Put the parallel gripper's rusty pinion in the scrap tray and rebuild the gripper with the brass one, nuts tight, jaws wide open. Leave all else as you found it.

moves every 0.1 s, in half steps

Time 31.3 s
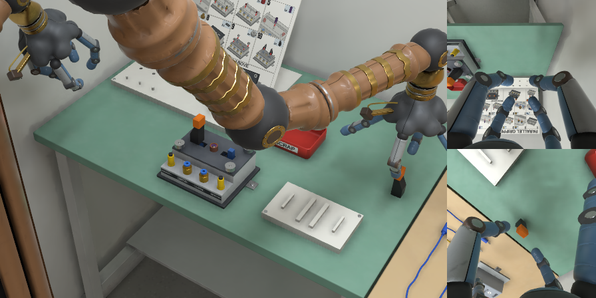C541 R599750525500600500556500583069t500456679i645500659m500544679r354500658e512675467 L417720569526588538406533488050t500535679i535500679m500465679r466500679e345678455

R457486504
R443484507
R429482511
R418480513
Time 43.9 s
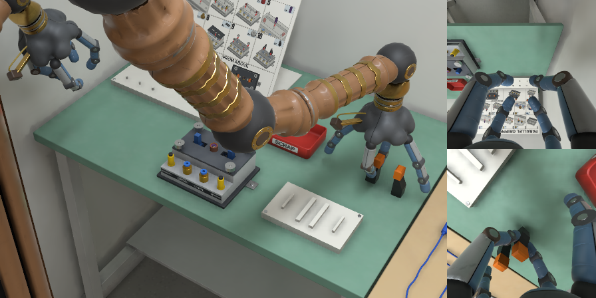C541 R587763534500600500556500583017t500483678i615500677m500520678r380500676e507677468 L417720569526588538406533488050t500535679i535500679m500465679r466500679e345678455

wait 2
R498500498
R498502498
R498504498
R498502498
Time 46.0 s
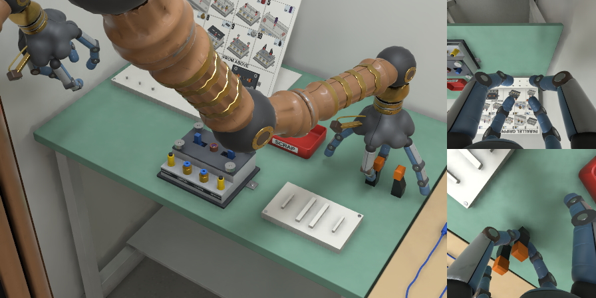C541 R587765533500600500556500583020t500481679i615500677m500521678r380500676e508677468 L417720569526588538406533488050t500535679i535500679m500465679r466500679e345678455

Rt500499500m500501500
Rt500499499m500502499
Rt500495499i502500499m500504499r499500499
Rt500487499i515500492m500512500r487500492
Rt500487500i520500489m500511501r484500490
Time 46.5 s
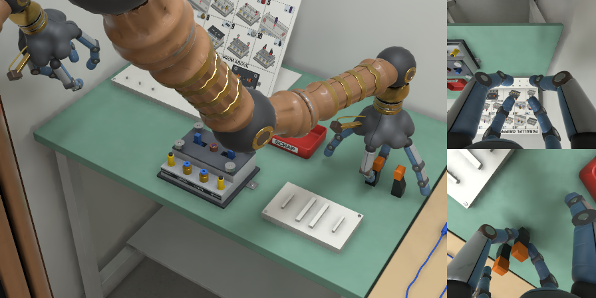C541 R587765533500600500556500583031t500475678i619500675m500526677r378500674e508677468 L417720569526588538406533488050t500535679i535500679m500465679r466500679e345678455

Rt500492501i520500488m500507502r484500489
Ri515500489m500502501r485500489
Ri511500491r489500491
Ri508500494r493500494
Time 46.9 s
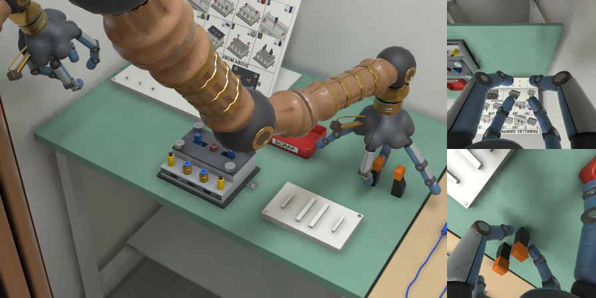C541 R587765533500600500556500583047t500467679i639500663m500533679r359500662e508677468 L417720569526588538406533488050t500535679i535500679m500465679r466500679e345678455

Rr498500498
Rr497500497
R500494500r497500497
R500490500r495500496
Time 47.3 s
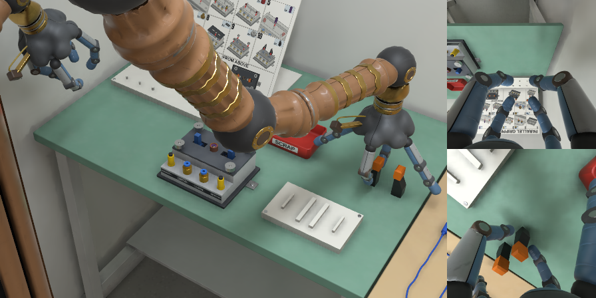C541 R587765533500600500556500583047t500467679i646500658m500533679r359500662e508677468 L417720569526588538406533488050t500535679i535500679m500465679r466500679e345678455

R498482500
R498474498r495500496
R500464500r496500496
R498456500r498500498
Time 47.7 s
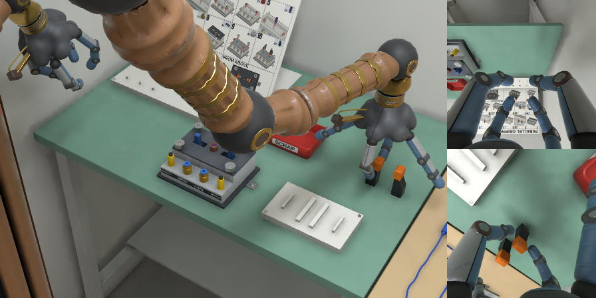C541 R588760533501600500556500583047t500467679i646500658m500533679r355500658e507677468 L417720569526588538406533488050t500535679i535500679m500465679r466500679e345678455

R498450500i500500499
R500450500
R500466500i501500499
R498486500
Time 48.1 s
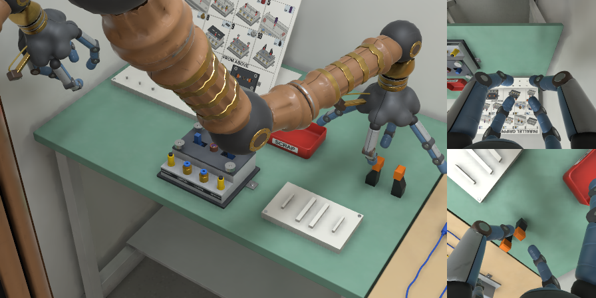C541 R588751534501600500556500583047t500467679i645500658m500533679r354500657e506677468 L417720569526588538406533488050t500535679i535500679m500465679r466500679e345678455

hold
hold
R492496497500496500500
R480494496500492500500
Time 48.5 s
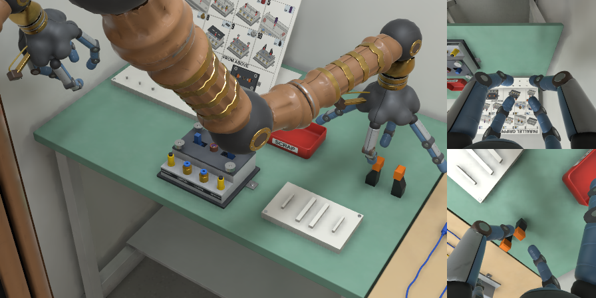C541 R587750534500600500555500583047t500467679i646500657m500533679r354500657e506678468 L417720570526588538406533488050t500535679i535500679m500465679r466500679e345678455

R466490495500484500500
R456488496500478500500
R448484497500472500500
R440482496500470502500
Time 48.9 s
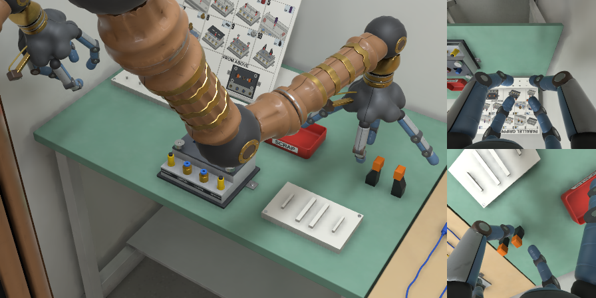C541 R578747533501600500541500591047t500467679i646500657m500533679r354500657e500682463 L417720569526588538406533488050t500535679i535500679m500465679r466500679e345678455

R438482496500468502500
R440482494500468502500
R438486494500468502500
R436490494500468502500
